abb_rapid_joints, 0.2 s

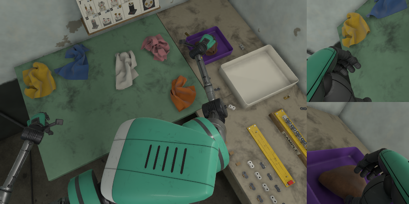R joints 31 35 -2 62 -17 -55 61, 577 -621 880, 19 -32 -93, 47 -80 37, 45, tips 15 17 124, 21 77 125, 4 77 125, -12 78 121, -28 80 109. L joints 65 86 -71 124 56 -57 49, 453 319 983, 0 0 -100, -100 -2 0, 59, tips 14 -9 124, 21 -84 125, 4 -84 125, -13 -85 122, -28 -87 109. Torso joints 310. Base. Camera -59 29 2042, 35 -17 -92, -45 -90 0
T_ROB_R: MoveAbsJ [30.7,34.9,-2.2,62.1,-17.0,-55.2,61.1], vmax, fine, tool0;
T_ROB_R: g_MoveTo 45.3;
T_ROB_R: Set_thumb [14.9,16.8,124.4];
T_ROB_R: Set_index [21.0,77.0,125.1];
T_ROB_R: Set_middle [3.8,77.1,125.1];
T_ROB_R: Set_ring [-12.4,77.8,121.2];
T_ROB_R: Set_little [-27.7,79.9,109.1];
T_ROB_L: MoveAbsJ [65.3,86.0,-70.7,124.3,56.1,-56.7,48.8], vmax, fine, tool0;
T_ROB_L: g_MoveTo 59.4;
T_ROB_L: Set_thumb [14.5,-9.5,124.2];
T_ROB_L: Set_index [21.3,-83.8,125.5];
T_ROB_L: Set_middle [4.3,-84.0,125.2];
T_ROB_L: Set_ring [-12.5,-85.1,121.7];
T_ROB_L: Set_little [-27.9,-87.0,109.5];
Set_torso [310.4];
Set_base [0.0,0.0,0.0];

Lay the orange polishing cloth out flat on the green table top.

T_ROB_R: MoveAbsJ [30.3,35.9,-1.3,65.5,-15.2,-57.8,58.8], vmax, fine, tool0;
T_ROB_R: g_MoveTo 48.1;
T_ROB_R: Set_thumb [15.0,15.6,124.4];
T_ROB_R: Set_index [21.1,78.2,125.1];
T_ROB_R: Set_middle [3.8,78.0,125.1];
T_ROB_R: Set_ring [-12.5,77.9,121.3];
T_ROB_R: Set_little [-27.7,80.0,109.1];
T_ROB_L: g_MoveTo 59.7;
T_ROB_L: Set_thumb [14.6,-9.2,124.2];
T_ROB_L: Set_index [21.3,-84.0,125.5];
T_ROB_L: Set_middle [4.3,-84.2,125.3];
T_ROB_L: Set_ring [-12.5,-85.3,121.8];
T_ROB_L: Set_little [-27.8,-87.0,109.5];
